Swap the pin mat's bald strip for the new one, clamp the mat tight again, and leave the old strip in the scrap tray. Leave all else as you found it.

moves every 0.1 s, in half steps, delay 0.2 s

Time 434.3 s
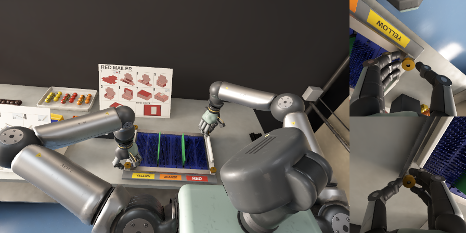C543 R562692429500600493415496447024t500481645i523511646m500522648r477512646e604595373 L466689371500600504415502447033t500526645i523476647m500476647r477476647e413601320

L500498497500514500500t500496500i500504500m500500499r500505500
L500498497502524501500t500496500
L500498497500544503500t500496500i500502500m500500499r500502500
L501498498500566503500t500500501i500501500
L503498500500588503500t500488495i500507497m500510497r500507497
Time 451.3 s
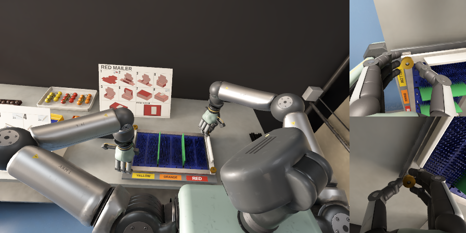C543 R562692429500600493415496447023t500481645i523510645m500522648r477510645e604595373 L466688370500600507517493598033t500526645i523476647m500476647r477476646e413599318

Rt500506498 L503498500500390493500
L503498500500390493500e504498505
Rt500505498i500501500 L501498498499390494500
L502498497500390493500
Rt500506498 L502498497500390493500
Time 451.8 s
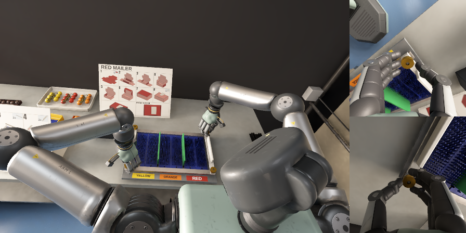C543 R562692429500600493415496447023t500481645i523510645m500522648r477511645e604595373 L466688371500600508424495564033t500526645i523476647m500476647r477476646e413600318

Rt500508497i500499500m500489496r500499500 L501498498500392493500e502500504
Rt500509497i500498500m500488497 L501500498500396493500
Rt500510497 L501504498501420496500
Rr500499500 L501508498500452497500
Rt500508497m500489497 L501504498501476498500
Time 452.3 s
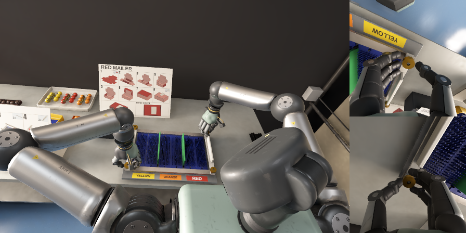C543 R562692429500600493415496447023t500481645i523510645m500522648r477510645e604595373 L466688371500600507406503467033t500526645i523476647m500476647r477476646e413601318

Rt500506498i500501500m500490497r500501500 L502500497500494500500
Rt500504499i500502501
Rt500503499m500491498r500502501
Ri500502501r500502501 L501498498t500498500i500502500m500502500r500501500
Rm500492498 L500498497500504500500t500495500i500505500m500506500r500504500
Rt500503499 L500498497500508500500t500495500
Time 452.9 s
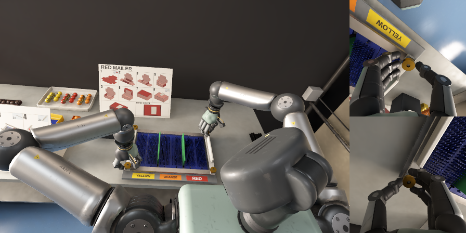C543 R562692429500600493415496447024t500481645i523510646m500522648r477511645e604595373 L466690371500600507416504447033t500526645i523476647m500476647r477476646e413602319

Ri500501500r500501500 L500498497500508500500t500495500i500505500m500506500r500504500
L500498497502510501500t500500499i500504500m500500499r500504500
Rt500504499 L500498497500516503500r500504500e502492501
Rt500505498m500491497 L500498497500524503500t500492498i500503499m500507498
Rt500506498i500499500r500499500 L500498497500542503500t500477491i500510496m500515496r500509497
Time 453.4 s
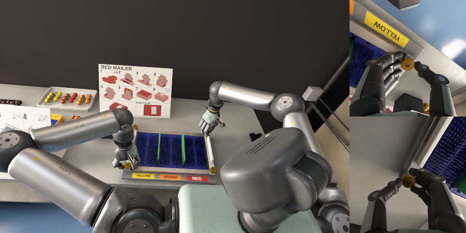C543 R562692429500600493415496447024t500480645i523512646m500522648r477512646e604595373 L465690370500600507412504452027t500522645i523482647m500478648r477481646e412602318

Rm500490497 L501498498499564504500t500466482i500517492m500523492r500515493
Rt500507498r500498500 L503498500500588507500t500473486i500512495m500521493r500511495e502494507
Ri500499500 L504498501500604507500t500476488i500506498m500524492r500506498
L507496500500610507500t500478489e504490505
Rt500506498m500491497 L508496499500610507500
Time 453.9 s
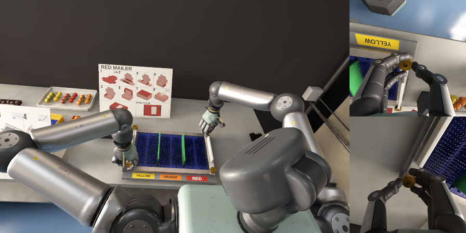C543 R562692429500600493415496447023t500481645i523511646m500522648r477512646e604595373 L465690371500600507400500501022t500515643i523496641m500476647r477494641e412602318

Rt500504499m500491498r500501500 L507496498501612508500t500480491i500499501m500524493r500499501
Ri500501500m500492498r500502500 L507498498501612508500t500483492i500497501m500520494r500497501e505492506
Rt500503499 L505498496501612508500t500485494i500497502m500519495r500496502
Ri500502500 L505498496501612508500t500486494i500497501m500517495r500496501
Ri500501500 L504498495501612508500t500487495i500498501m500519494r500497501e506490505
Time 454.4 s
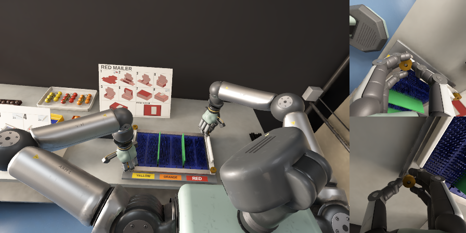C543 R562692429500600493415496447024t500481645i523511646m500522648r477511646e604594373 L466690371501600507451494587022t500516644i523497642m500476647r477495642e413600318

Rt500504499m500491498 L504498495503612510500t500488495m500518495r500497501
Rt500506498i500499500m500490497r500499500 L504498495503610510500t500488495i500497501
Rt500507498i500498500 L502498497501610508500
L502498497501612508500t500488495e503492502
Rt500506498 L502498497501612508500i500499500
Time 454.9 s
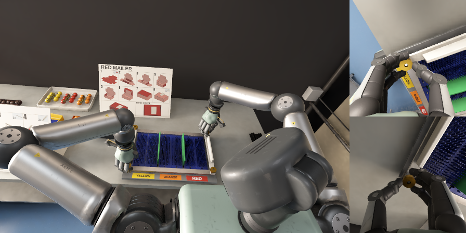C543 R562692429500600493415496447024t500481645i523512646m500522648r477513646e604595373 L466690371500600508542493590023t500517644i523494643m500477647r477490644e413599319

Rt500505499i500501500m500491498 L500496497501612508500m500517495
Rt500503499r500501500 L500496497501610508500e500498497
Ri500502500m500492498 L500498497501610508500
Rt500502499 L500498500501602508500t500486495i500501501m500518495r500501500e498496499
Rr500501500 L500496500502564504500
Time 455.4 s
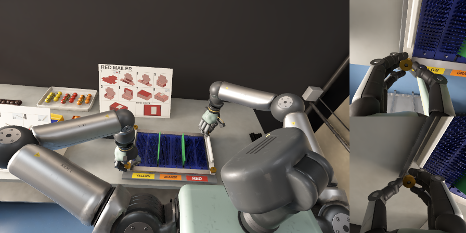C543 R562692429500600493415496447024t500481645i523511646m500522648r477512646e604595373 L467690370500600508600500496023t500517644i523492643m500477647r477489644e414598318

Rt500504499m500491498 L502496501502524501500
Rt500507498i500499500m500490497r500499500
Rt500508497i500498499r500498499 Lt500489496i500499500m500515496r500499501
Rm500490497 L501498498500500500500t500492497i500497501m500514496r500497501
hold
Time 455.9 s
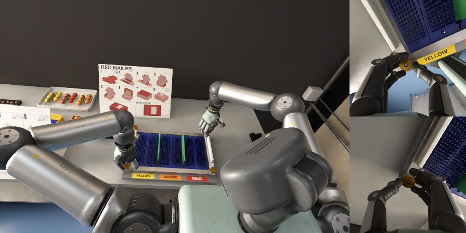C543 R562692429500600493415496447024t500480645i523512646m500522648r477513646e604595373 L466690369500600508586504449022t500517644i523493644m500477648r477490644e413598318

Rr500499500 Li500499500
L503498500
L501498498
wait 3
Li500499500m500513496
L503498500500498500500t500496499m500507498
L502498501502496501500t500501500i500501500m500500501
L502498501502496501500i500499500m500499500r500499500
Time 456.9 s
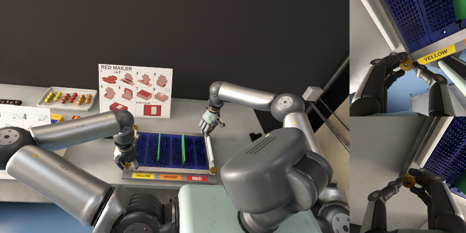C543 R562692429500600493415496447023t500481645i523511645m500522648r477511645e604595373 L466690369500600508586504449023t500517644i523491644m500477648r477487645e413598317

L502494501
L502480501500500500500t500500499i500498500m500499499r500498500
L502462501500500500500t500501499i500498500m500498499r500497500
L502452507500478500500t500505500i500493501m500495500r500493501
L502452514500450500500t500508500i500487501m500495499r500490501
